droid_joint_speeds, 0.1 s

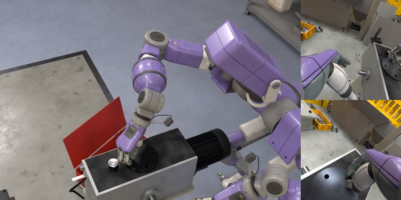R joints 151 36 -95 104 72 -65 52, 652 -47 641, 0 -1 -100, 93 38 -1, 7, tips 15 36 123, 24 59 125, 7 57 124, -10 41 59. L joints 59 71 11 144 81 -75 96, 489 177 676, 7 -74 -66, -91 -33 27, 96, tips 15 12 123, 21 -106 124, 4 -106 125, -13 -107 122. Torso joints 4. Camera 959 648 1690, -33 -62 -71, -90 43 4

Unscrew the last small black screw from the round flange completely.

[-0.36, 0.06, 0.40, -0.59, 1.30, 0.25, -2.80, 1.00, 0.000, 0.000, 0.000, 0.000, 0.000, 0.000, 0.000, 0.000, 0.000, 0.000, 0.000, 0.000, -0.01, -0.01, 0.02, 0.00, 0.00, 0.00, -0.01, 0.00, 0.000, 0.000, 0.000, 0.000, 0.000, 0.000, 0.000, 0.000, 0.000, 0.000, 0.000, 0.000, 0.000]
